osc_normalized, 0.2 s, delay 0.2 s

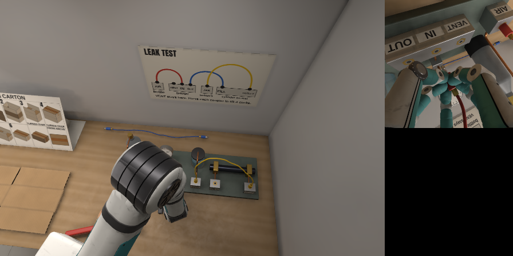R 503 45 125, 55 52 -65, 46 46 76, 15, tips 0 -13 142, 9 -3 140, 13 10 143, -14 10 143, -10 -3 140. Base. Camera 235 -199 1069, 49 19 -85, 37 -93 0

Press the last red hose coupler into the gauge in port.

[0.000, 0.002, -0.005, 0.003, 0.004, -0.007, 1.00, 0.000, 0.000, 0.000, 0.000, 0.000, 0.000, 0.000, 0.000, 0.000, 0.000, 0.000, 0.000, 0.000, 0.000, 0.000, 0.000, 0.000, 0.000]
